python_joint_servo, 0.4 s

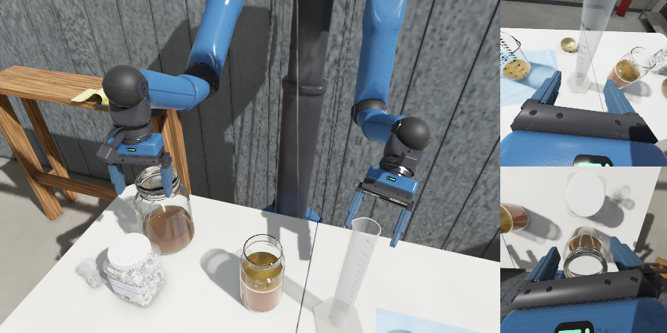R joints 0 44 74 1 -112 167, 680 -216 234, 11 2 -99, 22 -98 1, 94. L joints 13 8 109 25 -68 152, 630 256 202, 79 -22 -58, -27 -96 0, 80. Torso joints 819. Camera 1124 156 710, -75 -23 -62, -29 96 0
right.servo_j([0.007, 0.767, 1.299, 0.018, -1.957, 2.919])
right.gripper.move(0.094)
left.servo_j([0.235, 0.135, 1.910, 0.443, -1.191, 2.655])
left.gripper.move(0.080)
torso.move(0.819)

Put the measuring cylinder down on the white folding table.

finish()
